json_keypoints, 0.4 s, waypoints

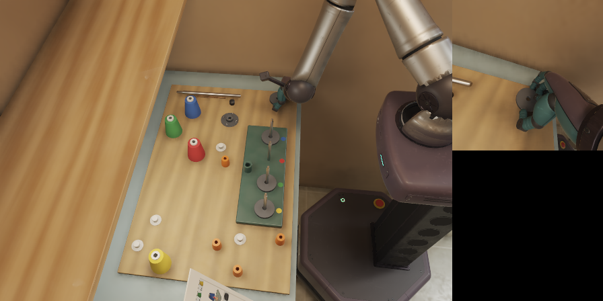R 405 -257 808, 31 -5 -95, -17 -98 0, 33, tips 18 14 108, 16 80 108, 6 44 74, -10 40 66, -21 39 59. Base. Camera 420 578 1758, 11 -54 -83, -99 -13 -5
{"arm": {"points": [368.2, -251.0, 921.8, 409.5, -231.2, 807.9, 400.3, -283.0, 807.7], "thumb": [17.8, 14.1, 107.9], "index": [15.8, 79.7, 108.3], "middle": [6.2, 43.6, 73.9], "ring": [-9.8, 39.9, 66.0], "little": [-21.4, 38.6, 59.5]}, "base": [0.0, 0.0, 0.000]}

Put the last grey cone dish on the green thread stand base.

{"arm": {"points": [368.2, -253.0, 918.8, 407.8, -240.2, 804.8, 401.4, -277.2, 804.6], "thumb": [15.7, 18.3, 110.6], "index": [15.7, 74.5, 109.2], "middle": [6.2, 43.7, 70.9], "ring": [-9.8, 40.4, 63.5], "little": [-20.4, 39.3, 56.4]}, "base": [0.2, -0.2, -0.001]}
